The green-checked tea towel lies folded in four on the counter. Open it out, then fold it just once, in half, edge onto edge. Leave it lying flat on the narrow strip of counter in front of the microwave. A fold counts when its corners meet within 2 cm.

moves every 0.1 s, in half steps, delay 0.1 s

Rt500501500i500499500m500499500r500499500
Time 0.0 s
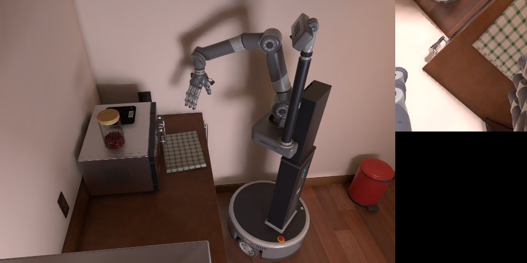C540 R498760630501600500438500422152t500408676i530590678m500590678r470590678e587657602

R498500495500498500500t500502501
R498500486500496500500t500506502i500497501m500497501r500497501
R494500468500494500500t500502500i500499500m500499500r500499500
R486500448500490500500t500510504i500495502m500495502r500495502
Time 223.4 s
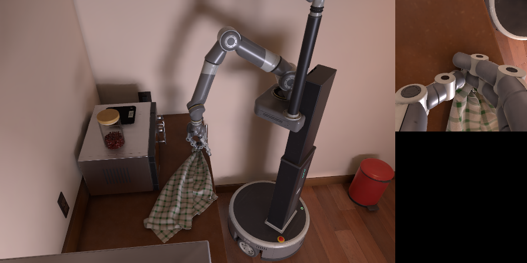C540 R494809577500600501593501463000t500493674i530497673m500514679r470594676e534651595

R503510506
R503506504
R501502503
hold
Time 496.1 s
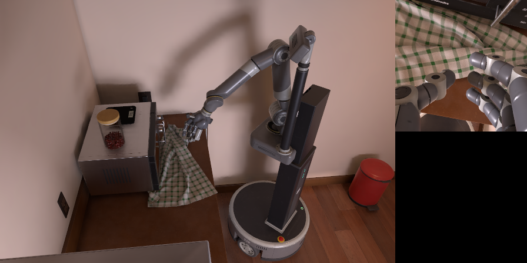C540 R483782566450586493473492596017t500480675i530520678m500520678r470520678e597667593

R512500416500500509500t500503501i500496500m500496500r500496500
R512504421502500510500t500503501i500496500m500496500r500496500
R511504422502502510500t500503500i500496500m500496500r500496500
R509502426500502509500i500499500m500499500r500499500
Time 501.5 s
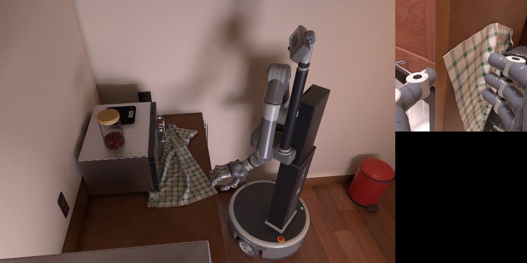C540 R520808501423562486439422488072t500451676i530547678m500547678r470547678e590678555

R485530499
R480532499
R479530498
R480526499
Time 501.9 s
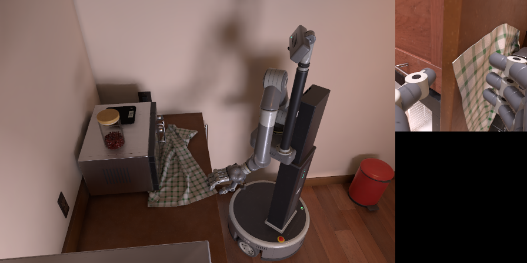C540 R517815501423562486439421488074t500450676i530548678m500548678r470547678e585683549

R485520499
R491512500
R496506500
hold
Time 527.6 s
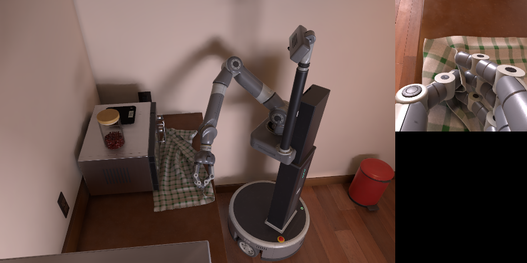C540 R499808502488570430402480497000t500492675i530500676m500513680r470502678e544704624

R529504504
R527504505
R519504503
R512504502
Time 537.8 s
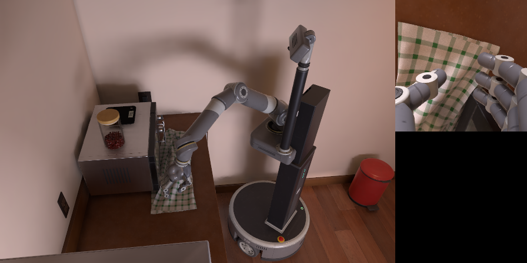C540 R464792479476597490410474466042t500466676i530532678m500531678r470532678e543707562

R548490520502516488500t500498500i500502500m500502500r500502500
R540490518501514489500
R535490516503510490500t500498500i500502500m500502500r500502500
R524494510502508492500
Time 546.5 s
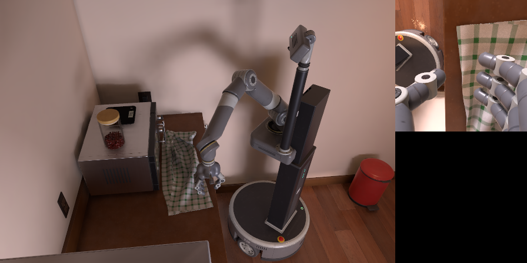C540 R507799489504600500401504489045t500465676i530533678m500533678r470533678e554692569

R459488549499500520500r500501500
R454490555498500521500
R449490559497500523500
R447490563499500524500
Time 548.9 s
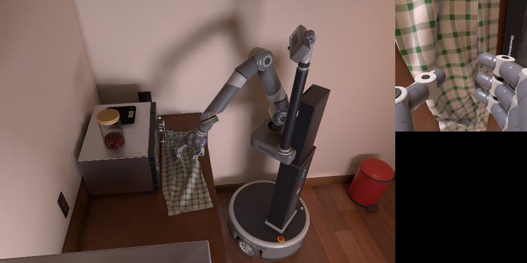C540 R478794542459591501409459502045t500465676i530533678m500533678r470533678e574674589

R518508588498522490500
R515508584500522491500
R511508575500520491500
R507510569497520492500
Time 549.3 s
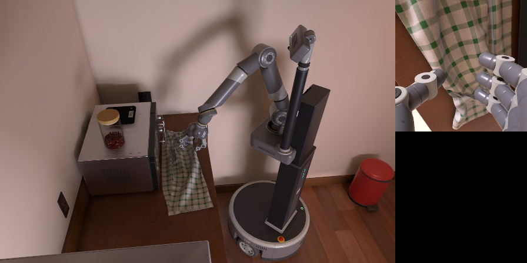C540 R483795564467594507408466519045t500465676i530533678m500533678r470533678e579672594

R503510569496520491500
R500506570496518491500
R497508571496520491500
R496510572496522491500
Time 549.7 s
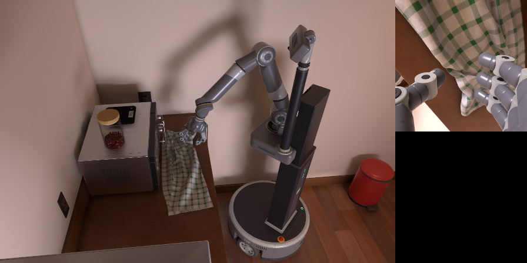C540 R483797578473596508409472532045t500465676i530533678m500533678r470533678e579672598

R496512572496522491500
R496510570496522491500
R495510563497522492500
R494512555497520492500
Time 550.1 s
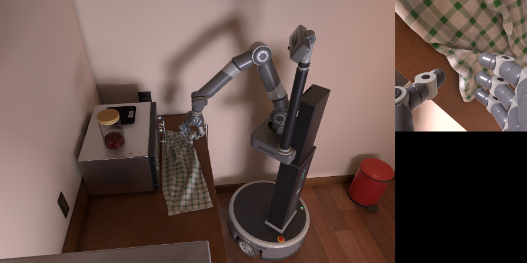C540 R483800594481598508415480548045t500465676i530533678m500533678r470533678e576674603

R496512547497518494500
R499510540498514495500
R501506528500510496500
R500504513499506497500
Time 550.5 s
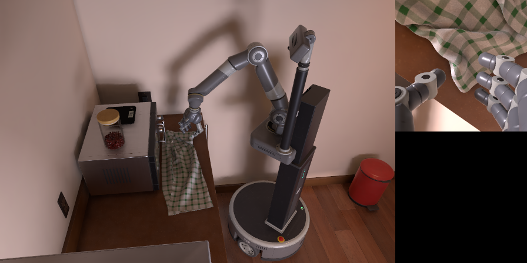C540 R482803606488599508422486560045t500465676i530533678m500533678r470533678e572676607

R499502506
hold
hold
hold
R500502500497500496500
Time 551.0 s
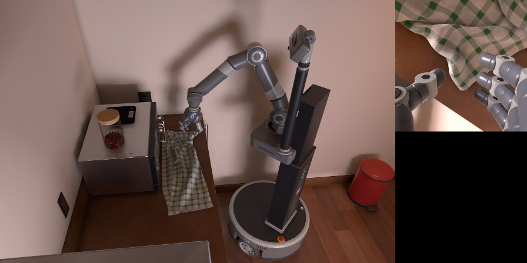C540 R482803607489599508423487562045t500465676i530533678m500533678r470533678e571677608

R502506501495500493500
R499510502490500488500
R497512501486500484500
R496516503484500483500
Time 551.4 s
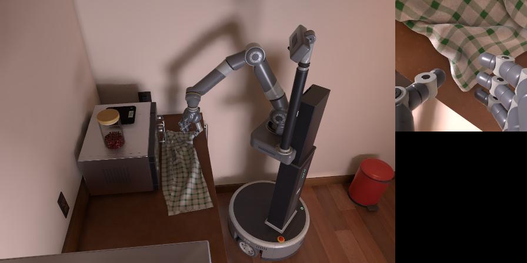C540 R482804607493600505422492562045t500465676i530533678m500533678r470533678e569678610

R496516503486500484500
R497512501489500486500
R498508499491500491500e482520522
R500504500
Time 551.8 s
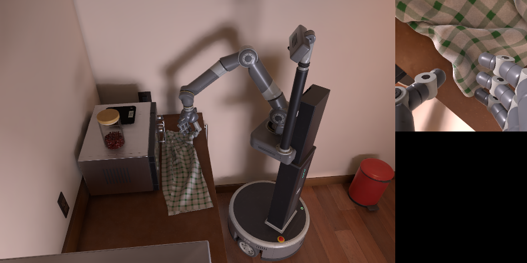C540 R482808607506600494422508562045t500465676i530533678m500533678r470533678e561684616

hold
hold
hold
hold
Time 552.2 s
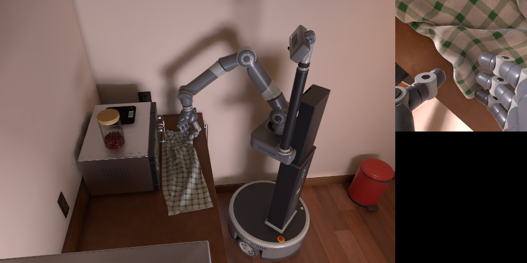C540 R482808607508599491422512562045t500465676i530533678m500533678r470533678e561685618

R499504502
R500510500
R500512500
R500510500
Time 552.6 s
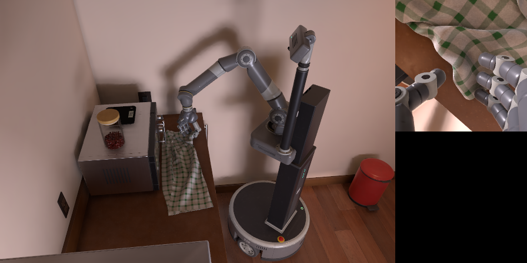C540 R482810607508599491422512562045t500465676i530533678m500533678r470533678e560686618

R500508500
R500506500
R500504500
R500504500
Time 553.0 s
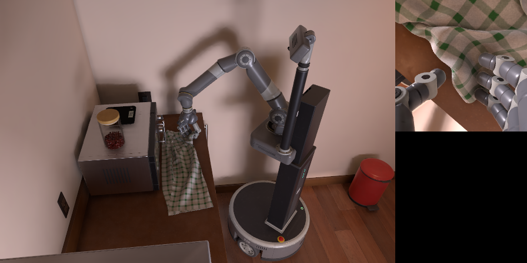C540 R482811607508599491422512562045t500465676i530533678m500533678r470533678e559687618

R500506500
R500506500
R500506500
R502506501
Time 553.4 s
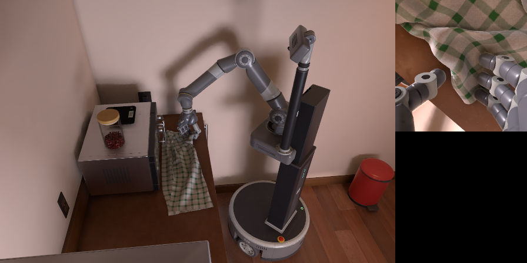C540 R482812607508599491422512562045t500465676i530533678m500533678r470533678e559687618

R500500500
hold
hold
hold
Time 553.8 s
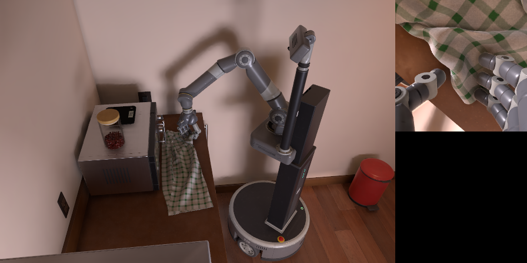C540 R482812607508599491422512562045t500465676i530533678m500533678r470533678e559687618

hold
Rr500500501
R502500501
R501502503
R501504503
R501504507r500501500
R503504511
R503504515
R502504517
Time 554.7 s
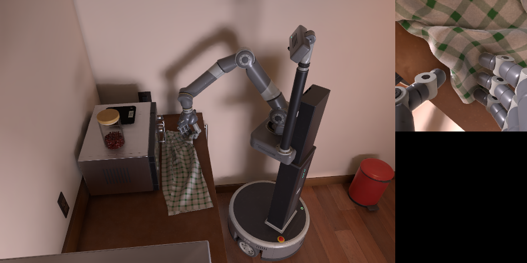C540 R482813608508599492422511562044t500465676i530533678m500533678r470532678e559687619

R503504520
R502504521i500501500m500501500r500503501
R504504522
R503504524r500504501
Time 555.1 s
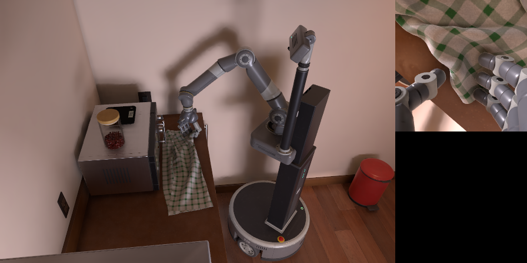C540 R482813612508599491422511562044t500465676i530532678m500532678r470532678e560687620

R504504527
R504504527i500502500
R503504529m500502500r500504501
R503504529r500504501
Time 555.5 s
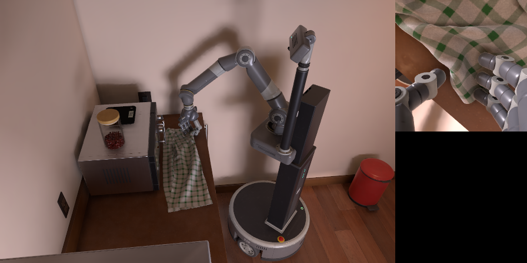C540 R483813617508599492422511562044t500465676i530533678m500532678r470532678e560687622

R505504530
R505504530r500504501
R504504527r500504501
R504504527r500504501
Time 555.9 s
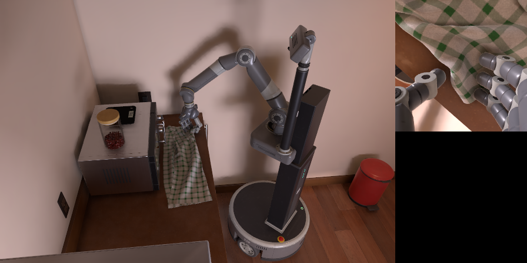C540 R484813623508599492422511562045t500465676i530533678m500533678r470533678e561687624

R504506527
R504504527r500504501
R505504525
R504506522
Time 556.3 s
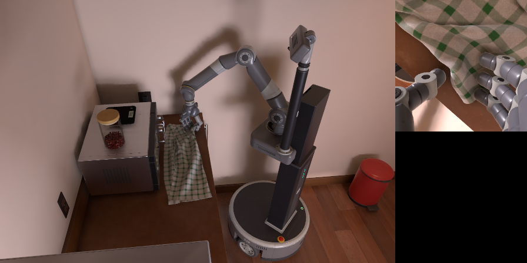C540 R484813628508599492422511562045t500465676i530533678m500534678r470533678e562687626

R505504521
R504504518
R503504515i500500499m500500501
R503504513
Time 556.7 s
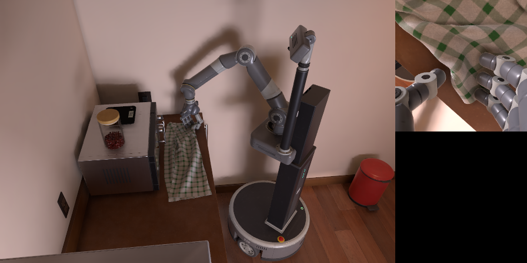C540 R485813632508599492422511562045t500465676i530533678m500534678r470533678e562688627

R502504510r500504502
R501506507i500500501
Rm500501500
hold
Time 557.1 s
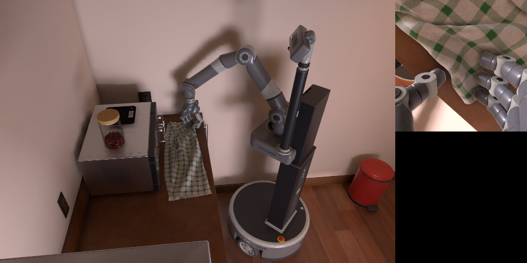C540 R485813634508599492422511562044t500465676i530533677m500532678r470533678e562688628

hold
R500494500
R502486501499498497500m500502500
R499474502m500501500
R499464502499496497500r500498499
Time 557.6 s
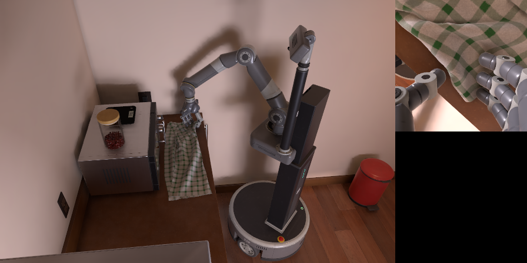C540 R485811634509599492422512561045t500465676i530533678m500533678r470536680e563687627

R499464502499494497500m500499500r500497499
R500472500498492499500
R504476493498488499500r500498499
R507480481499482497500
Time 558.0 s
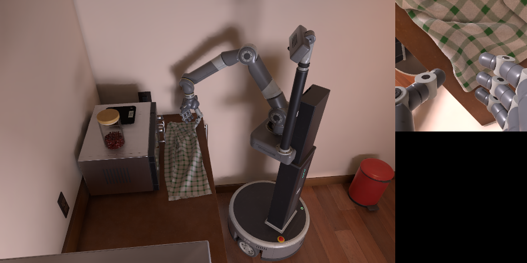C540 R485803634510599491419513557045t500465676i530533678m500533678r470534679e565686626

R511484465500472500500
R515488454500466500500
R517490450500466500500
R513494453500466500500
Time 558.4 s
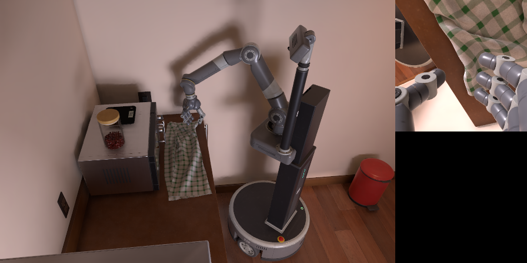C540 R488800627512599493410513541045t500465676i530533678m500533678r470533678e567683623

R510498458500468500500
R509502462500470500500
R508506463500468500500
R507506465500468500500
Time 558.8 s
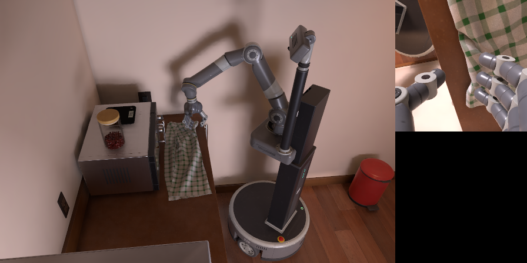C540 R490800617513599497402513517045t500465676i530533678m500533678r470533678e569681620

R509508469501472498500
R509512473501476498500
R507512479498482499500
R503514486498488499500
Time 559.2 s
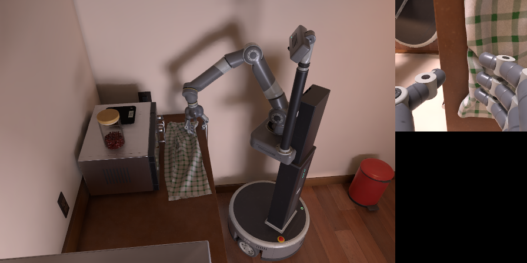C540 R492802609514599500401514494045t500465676i530533678m500533678r470533678e568681618

R502520492500494500500
R502528496
R501528498
R499522502
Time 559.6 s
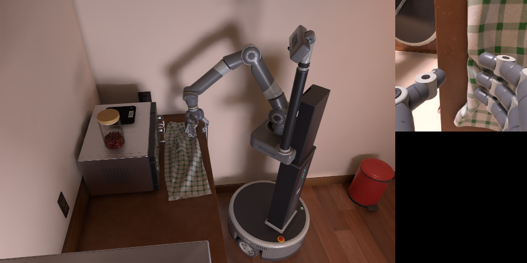C540 R493807608514599501402514489045t500465676i530533678m500533678r470533678e566682618

R499512502
R500504500
hold
hold
R502502501
